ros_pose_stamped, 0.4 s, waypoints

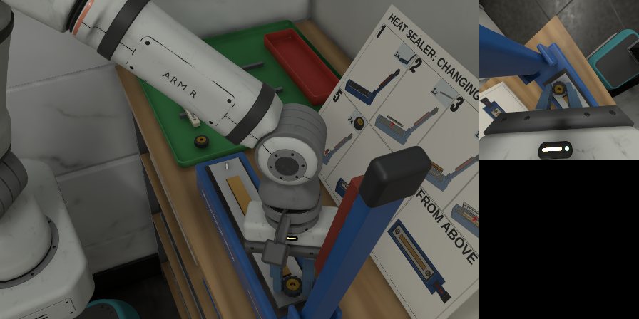R 397 -359 91, -2 -14 -99, -79 61 -7, 27. Base. Camera 157 -687 717, 32 63 -70, 89 -46 -1
pose: {position: {x: 0.3974, y: -0.3593, z: 0.0910}, orientation: {x: 0.439, y: -0.896, z: 0.060, w: 0.038}}
gripper: {position: 0.0268}
base: {forward: 0.0000, left: 0.0000, turn_left: 0.000}

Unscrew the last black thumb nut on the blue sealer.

pose: {position: {x: 0.3971, y: -0.3582, z: 0.0907}, orientation: {x: 0.411, y: -0.909, z: 0.061, w: 0.036}}
gripper: {position: 0.0418}
base: {forward: 0.0001, left: 0.0000, turn_left: 0.000}
